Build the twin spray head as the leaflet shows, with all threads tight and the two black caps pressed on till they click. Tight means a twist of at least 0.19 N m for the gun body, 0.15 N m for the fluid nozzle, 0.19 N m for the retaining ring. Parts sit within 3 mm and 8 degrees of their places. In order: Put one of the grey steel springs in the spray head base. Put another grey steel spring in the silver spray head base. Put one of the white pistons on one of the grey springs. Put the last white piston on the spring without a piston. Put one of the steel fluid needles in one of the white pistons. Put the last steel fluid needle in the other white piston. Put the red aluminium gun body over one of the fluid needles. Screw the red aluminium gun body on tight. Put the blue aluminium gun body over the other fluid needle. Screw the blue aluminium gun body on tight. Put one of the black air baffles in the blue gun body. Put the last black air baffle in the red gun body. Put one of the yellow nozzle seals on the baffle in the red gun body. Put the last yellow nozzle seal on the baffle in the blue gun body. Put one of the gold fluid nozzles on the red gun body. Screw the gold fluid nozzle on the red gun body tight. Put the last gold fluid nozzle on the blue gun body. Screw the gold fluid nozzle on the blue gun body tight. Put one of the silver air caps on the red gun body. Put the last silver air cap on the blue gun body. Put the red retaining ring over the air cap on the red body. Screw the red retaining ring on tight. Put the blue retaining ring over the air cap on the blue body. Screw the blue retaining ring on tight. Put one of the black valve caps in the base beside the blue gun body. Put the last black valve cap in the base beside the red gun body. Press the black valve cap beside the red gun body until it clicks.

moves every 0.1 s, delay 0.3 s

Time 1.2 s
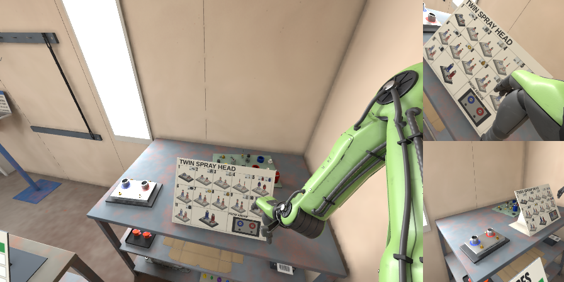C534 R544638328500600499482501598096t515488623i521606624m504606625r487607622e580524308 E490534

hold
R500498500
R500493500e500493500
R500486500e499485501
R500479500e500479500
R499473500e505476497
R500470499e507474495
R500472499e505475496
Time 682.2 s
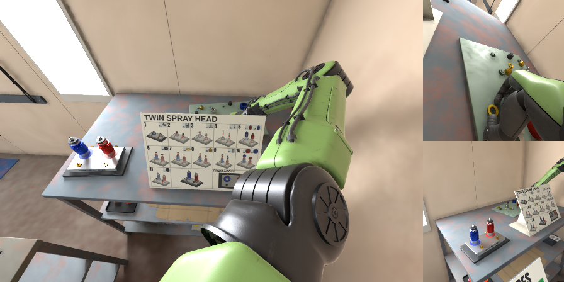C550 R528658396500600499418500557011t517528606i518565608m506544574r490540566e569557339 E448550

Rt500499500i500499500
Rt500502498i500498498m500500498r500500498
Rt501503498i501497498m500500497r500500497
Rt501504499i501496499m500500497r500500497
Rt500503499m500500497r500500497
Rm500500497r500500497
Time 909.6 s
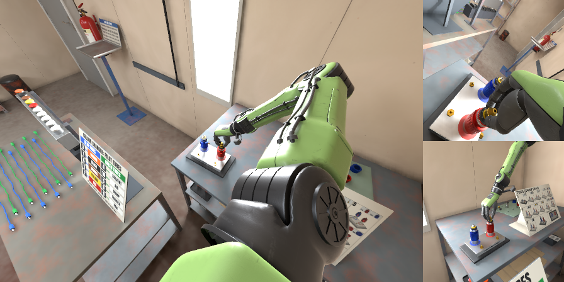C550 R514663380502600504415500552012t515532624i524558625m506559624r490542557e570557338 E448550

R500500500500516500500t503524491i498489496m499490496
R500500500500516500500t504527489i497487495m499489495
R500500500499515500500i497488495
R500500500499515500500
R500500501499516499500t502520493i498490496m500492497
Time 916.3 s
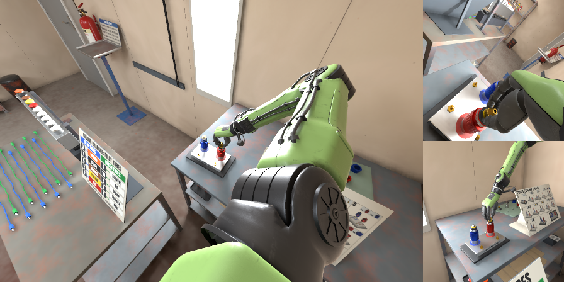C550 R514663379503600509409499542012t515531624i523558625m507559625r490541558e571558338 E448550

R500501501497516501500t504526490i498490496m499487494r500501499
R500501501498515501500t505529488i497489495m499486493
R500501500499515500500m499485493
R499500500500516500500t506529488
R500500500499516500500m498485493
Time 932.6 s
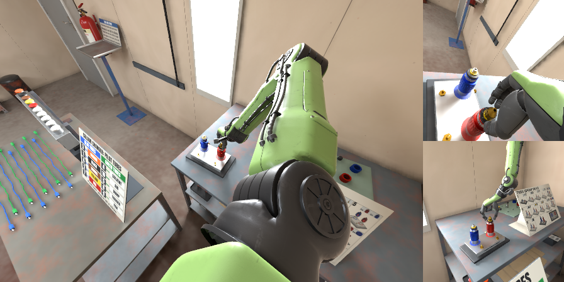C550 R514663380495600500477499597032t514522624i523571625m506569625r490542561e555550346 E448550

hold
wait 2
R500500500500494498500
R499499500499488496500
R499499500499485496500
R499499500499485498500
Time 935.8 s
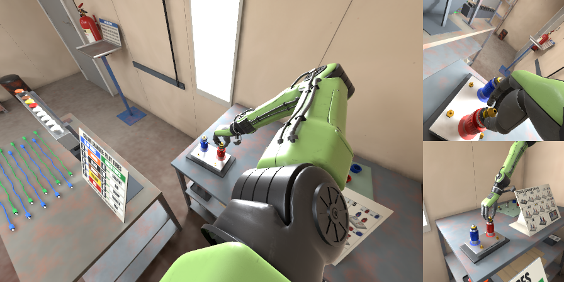C550 R514663380502600504416500553017t515530625i524563625m506561625r490540566e570558338 E448550

Ri500495500
R500500499499503500500i500493499
R500501500497509501500t501514496i498492497m499493497r500500499
R501501500497514501500t502523492i497489495m499489495r500500497
R501501501497515501500t503524492i497489495m499489495
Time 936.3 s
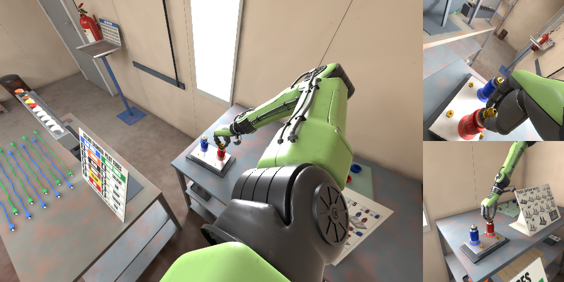C550 R514663380502600504416500554016t515528625i524558626m507561626r490540566e570558338 E448550

R501500501499516501500t504527490i497487494m500487494r500500497
R501500501500516500500t505530487i497485493m500485492r500500497
R501500501500516500500t506534484i496484492m499483491
R501499501499516500500t506537482i496482492m498480490r500500497
R501499502499516500500t507540479i495481491m497477488
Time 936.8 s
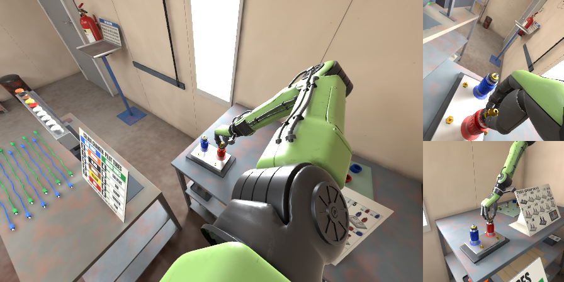C550 R514663380500600499431501573011t514532624i524555625m507560625r490540562e569557339 E448550

R501499502500516499500i495483492r500501497
R499499502501516500500t508540478m503478488
R498500502501515501500i491483491m500475486r500501498
R499500503501515502500
R500501503501516503500
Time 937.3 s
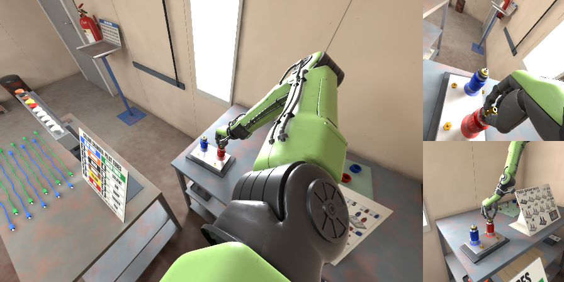C550 R514663379500600498454502589006t514535623i528552624m505560626r490541558e563553342 E448550

R502501504501513503500t512540478m500473484r500502499
R503501504500507502500
R503501504t515540478i496488494m500471483
hold
hold
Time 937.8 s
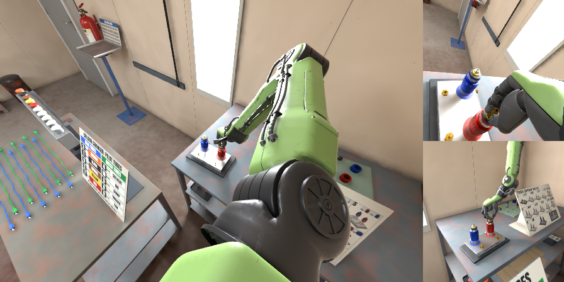C550 R514663379495600500477499597005t508535623i523548623m505562626r490543556e556550346 E448550

Rt514540477
hold
Rt507522492i496494497m500485493
Rt499500500i500500501m500499500
R499500503t500499500i500501500m500501500
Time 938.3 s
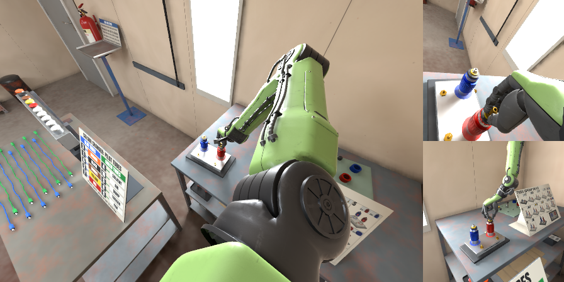C550 R514663380495600500478499597004t511535623i526547623m505561626r490544555e555550346 E448550

Rt500498500i501503500m499503500
Rt501498499i502506500m500504500
Rt502495500i504514502m500507500r500499502
R501500502t505490500i501520502m500509499r500497506
Rt505492501i498524501m501505499r500497506
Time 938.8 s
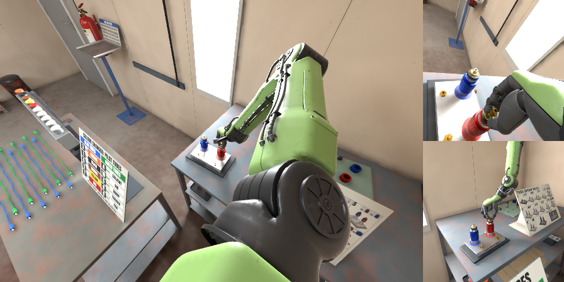C550 R514663380495600500478499597008t509531624i525547622m505563626r490544555e555550346 E448550

Rt503496501i496512501r500498506
Rt501500501i497503501m501499500r500500505
Rm500499500
Rr500500502
hold
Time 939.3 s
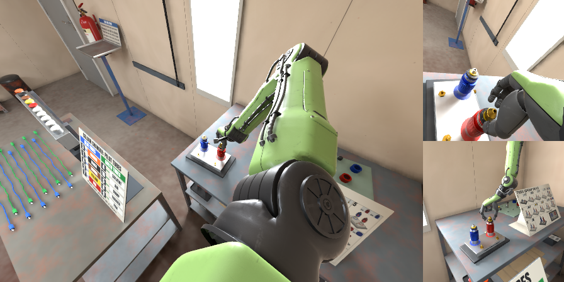C550 R514663380495600500478499597035t514522624i525573624m506571625r490540562e555550346 E448550

hold
R500497499e499497500
R500491499e499491500
R500482499e501483500
R500475500e504479498
R500472500e507478497
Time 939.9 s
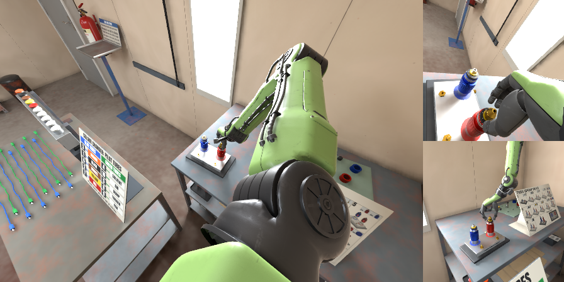C550 R514663380495600500478499597032t515523625i524570625m506570625r490540566e554550346 E448550

R500473500e505478498
R500477500e497476501
R500485500e493482503
hold
hold
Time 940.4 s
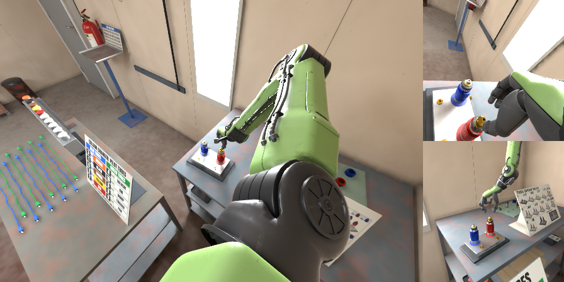C550 R514662380495600501477498597032t515523625i524570625m506570625r490540566e556552345 E448550

hold
hold
hold
B502500500
B511500500
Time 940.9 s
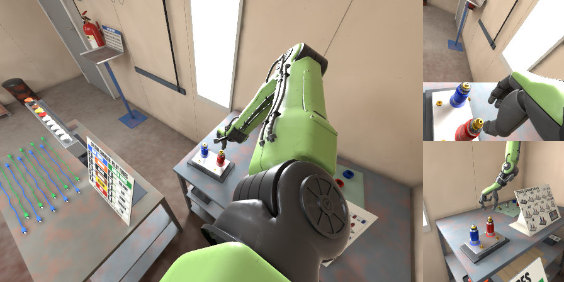C550 R514663380495600500478499597032t515523625i524570625m506570625r490540566e554550346 E448550

B522500501
B526500500
B518500500
B506500495
B501500486
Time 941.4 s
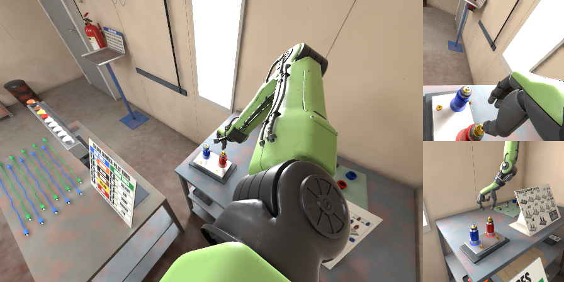C550 R514663380495600500478498597032t515523625i524570625m506570625r490540566e554550346 E448550

B500500473
R504498497 B501500460
B502500449
B504500440
R500501501 B504500431
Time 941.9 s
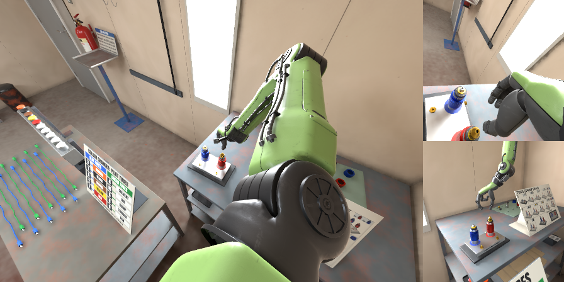C550 R514663380495600500478499597032t515523625i524570625m506570625r490540566e551550348 E448550

B504500425
B504500421
B505500419
B505500419
B504500422
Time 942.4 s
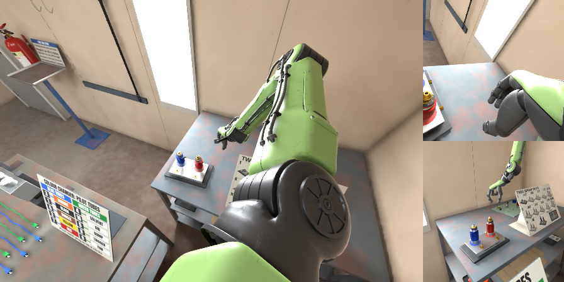C550 R515663380495600500478499597032t515523625i524570625m506570625r490540566e552550347 E448550

B504500428
B504500435
B503500444
B502500454
R498499500 B502500466
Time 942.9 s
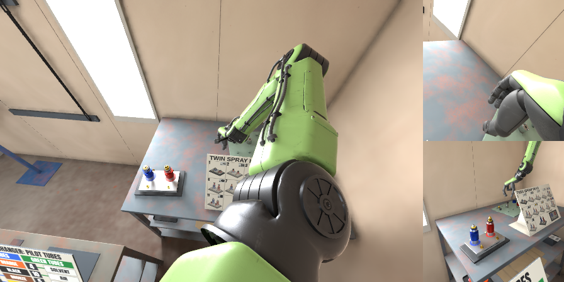C550 R515663380495600500478499597032t515523625i524570625m506570625r490540566e555550345 E448550

B502500479
R498500500
R498500500 B508500499
B517500501
B521500500
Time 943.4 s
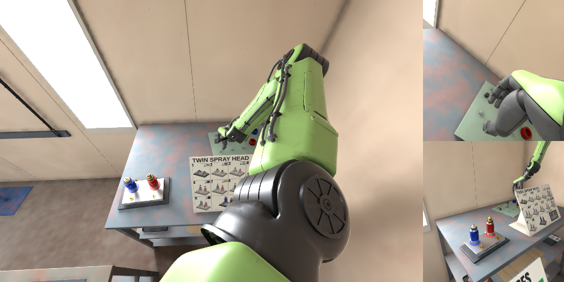C550 R515663380495600500478499597032t515523625i524570625m506570625r490540566e555550346 E448550

B513500499
hold
hold
R505497495
hold
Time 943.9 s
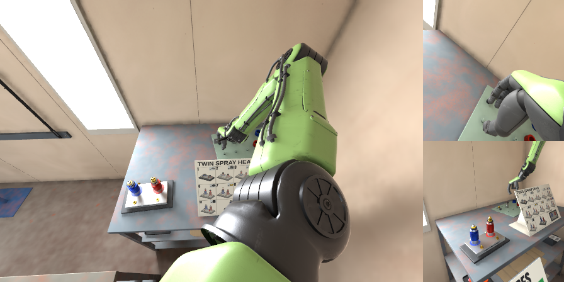C551 R515663379496600500478499597032t515523625i524570625m506570625r490540566e557550344 E448550

hold
hold
hold
hold
hold
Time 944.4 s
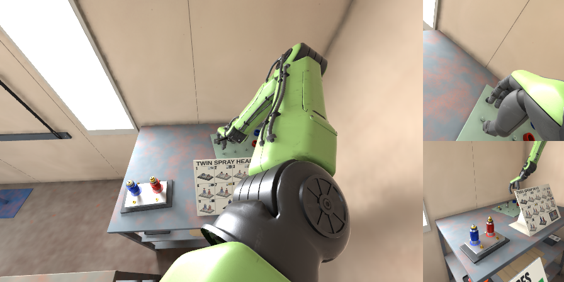C550 R514663380495600500478499597032t515523625i524570625m506570625r490540566e555550346 E448550

hold
R499500505t501504499m500499500
R499499511500499500500t501510498i499497500m500496499r500500499
R501498518500498500500t500504499i500499500m500499500r500500501
R503496523501498500500t501510498i499495499m500495499r500500498
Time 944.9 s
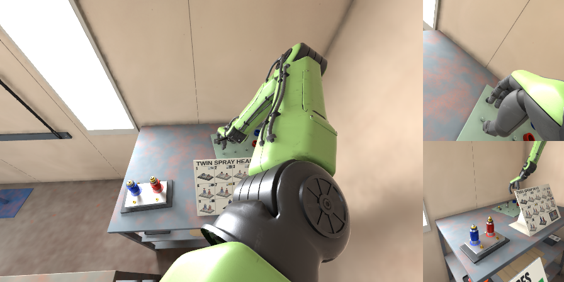C550 R514663380495600500478499597032t515523625i524570625m506570625r490540566e554550346 E448550

R504493528501498500500t500495501i501500500m500501500r500500501
R504491532501497499500
R504490534500497499500i500502501m500503501r500500501
R504488534500497499500
R504486532500497499500
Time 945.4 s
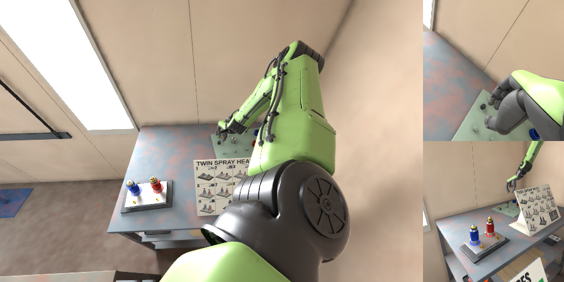C550 R515661391495600500475498597022t516530623i524567625m506567625r490540565e552549347 E448550

R503485530501497499500
R503483530501497499500
R502480530
R502479528500498500500
R502478526500497500500
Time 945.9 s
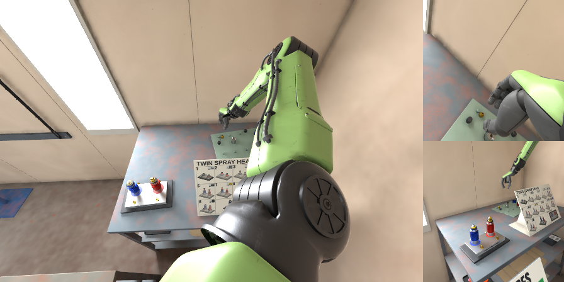C550 R517654408497600500469499595029t515525624i523569626m506569625r490540566e549547348 E448550

R502477526501497499500
R502475525501497499500
R501474523501497499500
R500473522501497499500
R500475519
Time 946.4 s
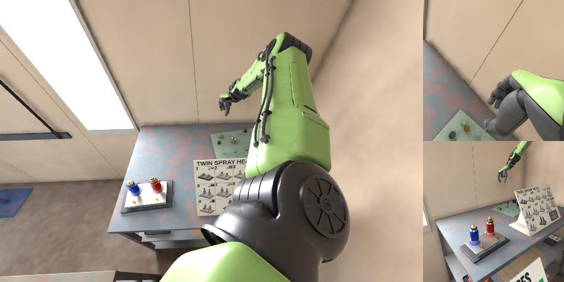C550 R518643423498600501464498593029t515525624i523569626m506569625r490540566e545545349 E448550

R501477516500498500500
R501482511
R500487508
R500494504
R499498501500499499500
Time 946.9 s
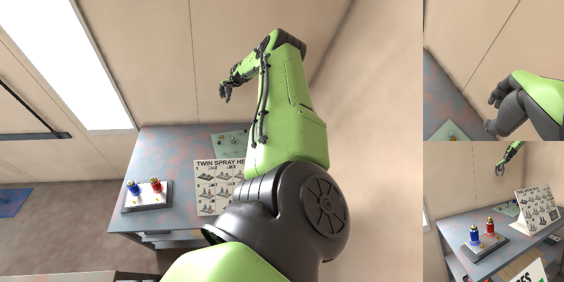C550 R519630433499600501460498592029t515525624i523569626m506569625r490540566e541544349 E448550

hold
hold
hold
R500502500
R500506500e501506500
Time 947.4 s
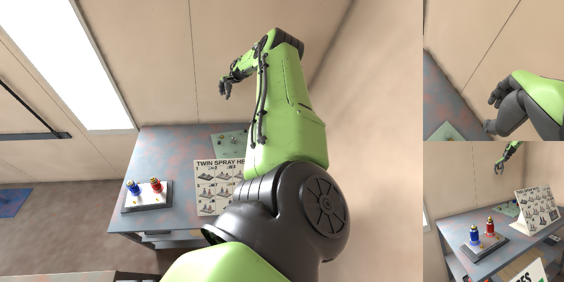C550 R519628434499600501459499591029t515525624i523569626m506569625r490540566e540543349 E448550

R500511500e501511500
R500515500e501515500
R500519500e501519500
R500523500e500521500
R500526500e500524500
R500528500e499524500
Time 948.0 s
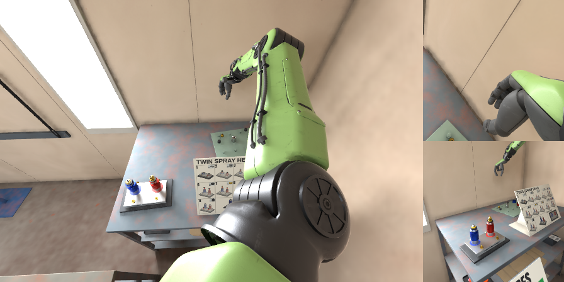C550 R519628434499600501459499591029t515525624i523569626m506569625r490540566e540544349 E448550

R500527501e499524500
R500526501500500501500e500524500
R499524501e500523500
R499525500e500523500
R500524501e500523500
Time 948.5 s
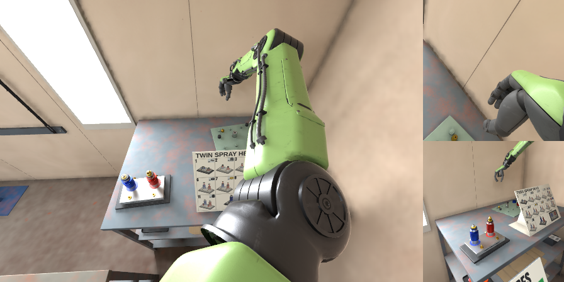C550 R519629434500600501460499591029t515525624i523569626m506569625r490540566e540544350 E448550

R500524501e500523500
R500524501e500523500
R500525501e500523500
R500524501e500523500
R500524501e500523500
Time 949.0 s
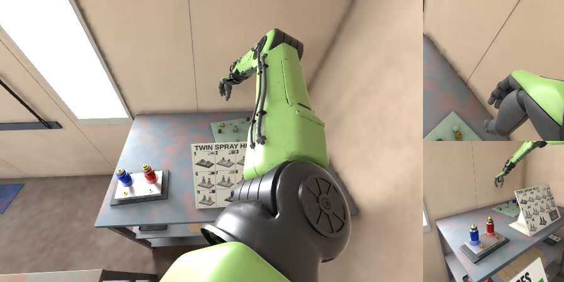C550 R519629434500600502460498592029t515525624i523569626m506569625r490540566e540544350 E448550

R500524501e500523500
R500524501e500523500
R500525501e500523500
R499524501e500523500
R499524501e500523500
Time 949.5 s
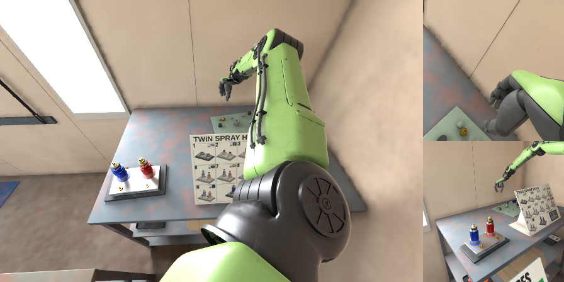C550 R519629434500600502460498592029t515525624i523569626m506569625r490540566e540544350 E448550

R500524501e500523500
R500525501e500523500
R500524501e500523500
R500523501e500523500
R500523501e501523500
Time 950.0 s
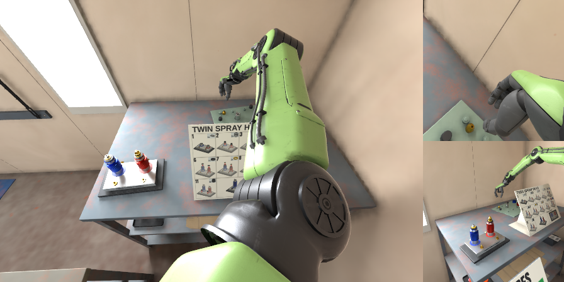C550 R519629434500600502460498592029t515525624i523569626m506569625r490540566e540544350 E448550

R500521500e501522500
R500517500e502520500
R500512500e501514500
R500507500e500508500
hold
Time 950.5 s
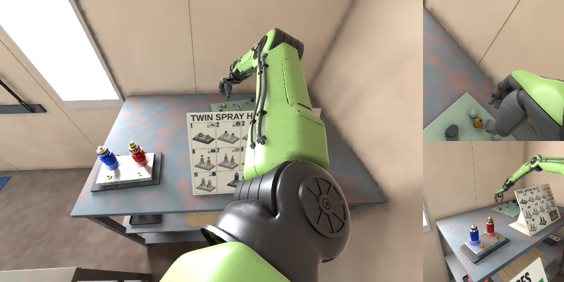C550 R519629434499600502460498592029t515525624i523569626m506569625r490540566e540544349 E448550

hold
hold
R500503499
R500510500e500509500
R500519500e500519500
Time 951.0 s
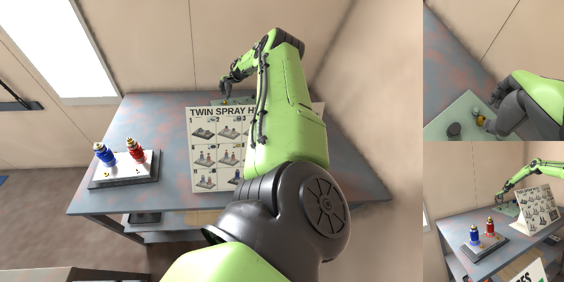C550 R519628434499600501459498591029t515525624i523569626m506569625r490540566e540543349 E448550

R500524500e500524500
R500523501e500523500
R500517500e500518500
hold
hold
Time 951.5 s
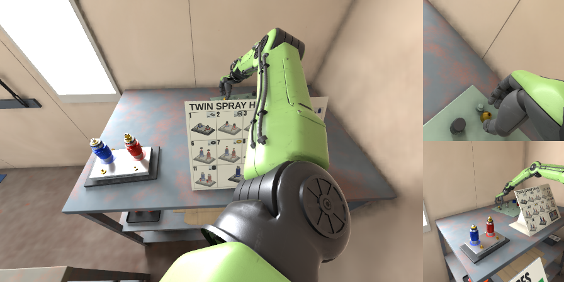C550 R519628434499600501460498591029t515525624i523569626m506569625r490540566e540544349 E448550

hold
hold
Ri501500500
Rt499500500
R500502500
